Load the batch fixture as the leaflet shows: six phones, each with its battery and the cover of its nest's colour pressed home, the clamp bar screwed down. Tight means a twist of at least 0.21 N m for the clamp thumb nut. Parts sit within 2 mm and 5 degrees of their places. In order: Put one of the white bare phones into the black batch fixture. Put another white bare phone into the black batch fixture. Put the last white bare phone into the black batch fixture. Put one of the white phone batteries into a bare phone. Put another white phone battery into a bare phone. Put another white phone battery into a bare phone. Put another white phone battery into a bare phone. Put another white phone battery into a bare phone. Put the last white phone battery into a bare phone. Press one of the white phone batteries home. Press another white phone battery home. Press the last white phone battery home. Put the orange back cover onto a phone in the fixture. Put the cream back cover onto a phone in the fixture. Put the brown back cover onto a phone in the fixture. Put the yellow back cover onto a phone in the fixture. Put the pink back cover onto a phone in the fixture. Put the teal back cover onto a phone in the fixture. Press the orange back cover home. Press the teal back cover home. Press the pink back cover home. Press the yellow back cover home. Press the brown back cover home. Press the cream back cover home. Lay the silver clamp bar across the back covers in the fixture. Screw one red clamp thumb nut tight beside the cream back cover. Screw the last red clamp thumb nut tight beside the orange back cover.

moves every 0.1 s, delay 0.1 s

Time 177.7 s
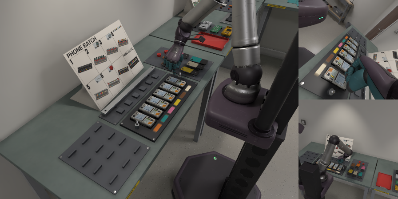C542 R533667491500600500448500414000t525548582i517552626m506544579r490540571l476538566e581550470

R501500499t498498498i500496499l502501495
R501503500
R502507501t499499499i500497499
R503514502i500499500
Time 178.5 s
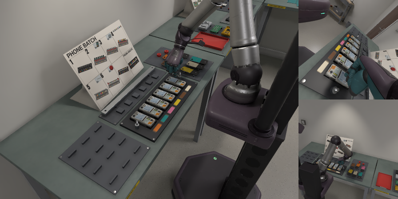C542 R534673492500600500448500414000t521544580i517548625m506544574r490540566l478539560e579552474

R501510500
R501508500
R501507499
R501507499
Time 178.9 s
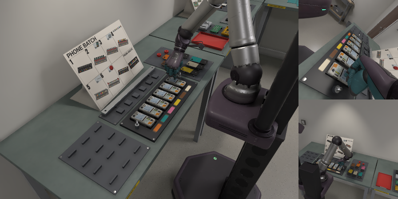C542 R534677492500600500448500414000t521544580i517548625m506544574r490540566l478539560e578554477

R500506499i500499500
hold
Ri500501500
hold
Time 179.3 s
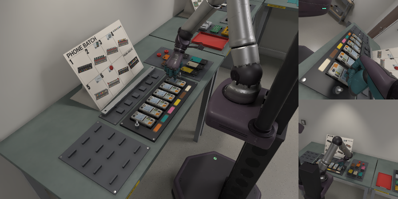C542 R534678492500600500449500414000t521544580i518546624m506544574r490540566l478539560e577555478

hold
Ri500501501
hold
Ri499503501
R502504501i499503501
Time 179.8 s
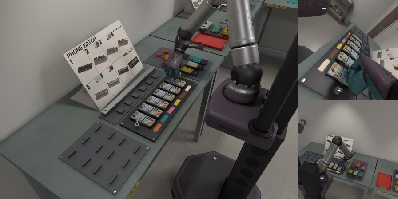C542 R534678491500600500449500414000t521544580i518546624m506544574r490540566l478539560e577555478

Ri499504501
hold
R501502501
R501497501i499506502
R500492500i499507502
